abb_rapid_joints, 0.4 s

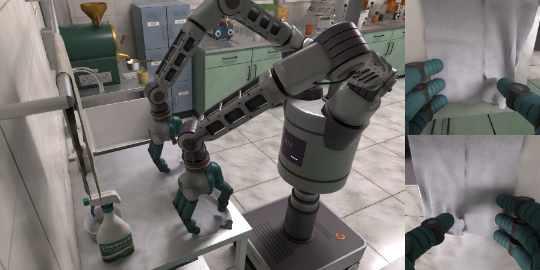R joints -15 56 -24 89 0 48 2, 691 -186 903, -18 0 -98, 98 -2 -18, 73, tips 0 -48 231, 37 53 234, 0 53 234, -37 53 234. L joints 15 56 23 89 -47 58 35, 701 177 902, -15 0 -99, -99 -1 15, 93, tips 0 59 231, 37 -63 234, 0 -62 234, -37 -61 234. Torso joints 176. Camera 1035 856 1695, -36 -78 -52, -91 42 0
T_ROB_R: MoveAbsJ [-15.0,55.7,-24.1,89.0,-0.1,47.8,2.2], vmax, fine, tool0;
T_ROB_R: g_MoveTo 72.9;
T_ROB_R: Set_thumb [0.0,-47.9,230.7];
T_ROB_R: Set_index [36.8,53.1,234.2];
T_ROB_R: Set_middle [0.0,53.4,234.2];
T_ROB_R: Set_ring [-36.8,52.9,234.3];
T_ROB_L: MoveAbsJ [15.4,55.6,22.7,89.0,-47.5,57.7,34.6], vmax, fine, tool0;
T_ROB_L: g_MoveTo 92.9;
T_ROB_L: Set_thumb [0.0,59.1,231.3];
T_ROB_L: Set_index [36.8,-62.6,234.2];
T_ROB_L: Set_middle [0.0,-62.2,234.2];
T_ROB_L: Set_ring [-36.8,-61.4,234.4];
Set_torso [176.0];

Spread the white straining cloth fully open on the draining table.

T_ROB_R: MoveAbsJ [-19.1,47.8,-26.1,97.9,-1.7,40.2,3.7], vmax, fine, tool0;
T_ROB_R: g_MoveTo 51.7;
T_ROB_R: Set_thumb [0.0,-36.9,231.3];
T_ROB_R: Set_index [36.9,41.0,234.1];
T_ROB_R: Set_middle [0.0,41.2,234.2];
T_ROB_R: Set_ring [-36.9,40.8,234.2];
T_ROB_L: MoveAbsJ [15.4,48.3,23.6,96.7,-49.8,53.1,39.3], vmax, fine, tool0;
T_ROB_L: g_MoveTo 70.6;
T_ROB_L: Set_thumb [0.0,47.0,231.5];
T_ROB_L: Set_index [36.9,-49.5,234.3];
T_ROB_L: Set_middle [0.0,-49.2,234.3];
T_ROB_L: Set_ring [-36.9,-48.4,234.5];
Set_torso [177.4];
